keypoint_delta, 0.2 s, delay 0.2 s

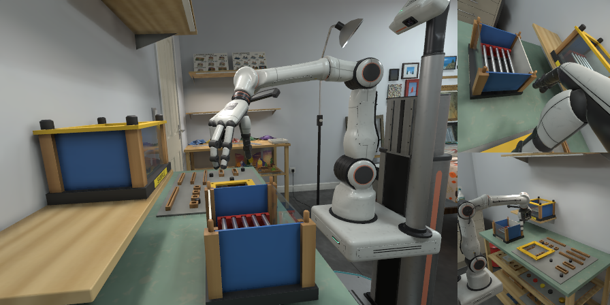R 14 149 711, -1 100 -4, -57 -3 -82, 136, tips 22 -15 175, 33 147 178, 9 149 178, -14 57 94, -30 55 85. Base. Camera 342, -1 18 98, 100 5 0

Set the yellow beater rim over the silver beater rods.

R499511541527498478467502532t500501501i500501500m500500500r500500500l500500500 B500500500
